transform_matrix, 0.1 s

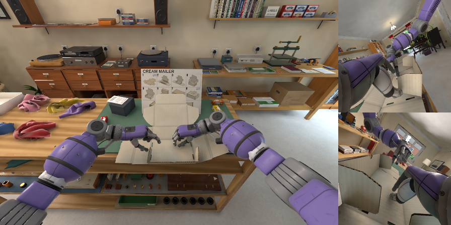R 545 -41 869, 1 38 -92, 2 92 38, 0, tips 15 37 123, 16 58 125, 6 44 74, -10 40 66. L 502 74 917, 2 -56 -83, -21 81 -55, 33, tips 15 -14 124, 15 -80 125, 6 -44 74, -10 -40 66. Base. Head 0 38. Camera 153 0 1370, 79 0 -62, 0 -100 0
right matrix: -1.000 0.016 0.005 0.545 0.016 0.924 0.382 -0.041 0.001 0.382 -0.924 0.869; gripper: 0.000; thumb: 0.015 0.037 0.123; index: 0.016 0.058 0.125; middle: 0.006 0.044 0.074; ring: -0.010 0.040 0.066
left matrix: -0.978 -0.207 0.018 0.502 -0.182 0.809 -0.559 0.074 0.101 -0.550 -0.829 0.917; gripper: 0.033; thumb: 0.015 -0.014 0.124; index: 0.015 -0.080 0.125; middle: 0.006 -0.044 0.074; ring: -0.010 -0.040 0.066
base: 0.000 0.000 0.000
head: 0.001 0.664

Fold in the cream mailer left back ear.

right matrix: -1.000 0.017 0.004 0.544 0.017 0.928 0.372 -0.045 0.003 0.372 -0.928 0.859; gripper: 0.027; thumb: 0.009 0.009 0.126; index: 0.015 0.059 0.125; middle: 0.006 0.043 0.074
left matrix: -0.967 -0.165 0.193 0.523 -0.249 0.765 -0.594 0.117 -0.049 -0.622 -0.781 0.917; middle: 0.006 -0.044 0.075
head: -0.001 0.664
